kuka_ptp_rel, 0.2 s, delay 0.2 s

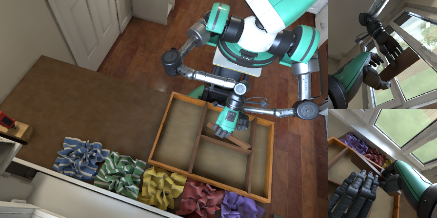R joints 86 28 -68 108 46 -97 70, 536 -29 965, 0 1 -100, 100 -5 0, 3, tips 16 38 124, 19 57 125, 4 54 125, -12 56 120, -27 51 108. L joints 68 28 -104 107 -74 -100 104, 512 12 956, 100 1 0, 0 0 -100, 66, tips 15 -6 125, 21 -87 126, 4 -88 126, -12 -88 122, -27 -90 109. Torso joints 201. Base. Camera 943 -235 1764, -47 -8 -88, -30 95 7

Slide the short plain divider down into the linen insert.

R: PTP_REL {A1 -0.04, A2 -0.03, A3 -0.05, A4 0.01, A5 -0.05, A6 0.01, A7 0.05}
R: GRIP(0.0)
L: PTP_REL {A1 -0.96, A2 0.21, A3 0.54, A4 0.32, A5 -0.82, A6 0.30, A7 -0.34}
L: GRIP(65.8)
